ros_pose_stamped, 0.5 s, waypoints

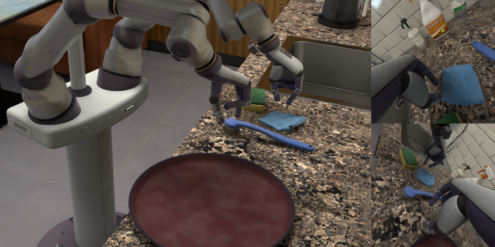R 643 -110 100, 17 -4 -98, 40 91 3, 18, tips 16 23 137, 25 79 138, 5 36 99, -11 31 88. L 667 156 51, 1 -3 -100, -93 -36 0, 2, tips 16 -34 137, 24 -68 138, 6 -37 99, -11 -31 88. Camera 1149 -1034 694, -49 71 -51, 81 59 4
right_pose: {position: {x: 0.6434, y: -0.1104, z: 0.1005}, orientation: {x: 0.206, y: 0.974, z: -0.004, w: 0.089}}
right_gripper: {position: 0.0177}
right_thumb: {thumb_x: 0.0163, thumb_y: 0.0233, thumb_z: 0.1366}
right_index: {index_x: 0.0249, index_y: 0.0788, index_z: 0.1383}
right_middle: {middle_x: 0.0055, middle_y: 0.0362, middle_z: 0.0987}
right_ring: {ring_x: -0.0109, ring_y: 0.0307, ring_z: 0.0882}
left_pose: {position: {x: 0.6670, y: 0.1560, z: 0.0514}, orientation: {x: 0.826, y: -0.563, z: 0.013, w: 0.011}}
left_gripper: {position: 0.0020}
left_thumb: {thumb_x: 0.0161, thumb_y: -0.0337, thumb_z: 0.1368}
left_index: {index_x: 0.0239, index_y: -0.0678, index_z: 0.1382}
left_middle: {middle_x: 0.0055, middle_y: -0.0366, middle_z: 0.0987}
left_ring: {ring_x: -0.0109, ring_y: -0.0307, ring_z: 0.0879}

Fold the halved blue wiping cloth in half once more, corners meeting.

right_pose: {position: {x: 0.6434, y: -0.1105, z: 0.1005}, orientation: {x: 0.206, y: 0.974, z: -0.004, w: 0.089}}
right_thumb: {thumb_x: 0.0162, thumb_y: 0.0232, thumb_z: 0.1372}
right_index: {index_x: 0.0244, index_y: 0.0790, index_z: 0.1383}
right_middle: {middle_x: 0.0055, middle_y: 0.0362, middle_z: 0.0989}
right_ring: {ring_x: -0.0109, ring_y: 0.0308, ring_z: 0.0884}
left_pose: {position: {x: 0.6721, y: 0.1556, z: 0.0504}, orientation: {x: 0.809, y: -0.587, z: 0.019, w: 0.008}}
left_gripper: {position: 0.0275}
left_thumb: {thumb_x: 0.0165, thumb_y: -0.0143, thumb_z: 0.1369}
left_index: {index_x: 0.0257, index_y: -0.0874, index_z: 0.1382}
left_middle: {middle_x: 0.0055, middle_y: -0.0360, middle_z: 0.0990}
left_ring: {ring_x: -0.0109, ring_y: -0.0309, ring_z: 0.0877}
